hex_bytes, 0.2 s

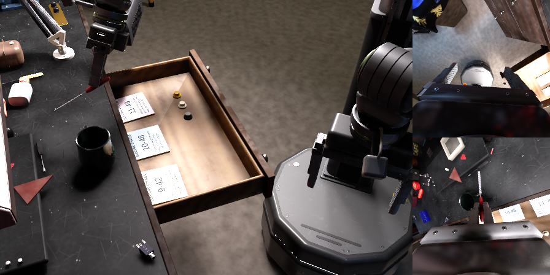R -233 559 746, -29 88 -38, -2 39 92, 9. L 220 512 410, 0 100 0, -91 0 41, 110. Camera 807, 0 70 71, 100 0 0

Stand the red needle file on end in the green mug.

8197687B47EE779995F24800800800800800800000
